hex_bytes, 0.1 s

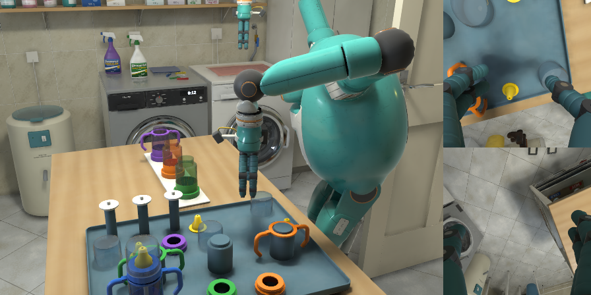R 88 242 1733, 0 100 0, -7 0 -100, 126, tips 0 -75 146, 12 74 147, -12 74 147. L 62 452 903, 0 100 -1, 8 1 100, 69, tips 0 44 146, 12 -43 147, -12 -43 146. Base. Camera 580, 0 37 93, 100 0 0

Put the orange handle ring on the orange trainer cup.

80080080080080080000080080080080080080080080080074D71D81780080080071F800800800800800800800800800800800800
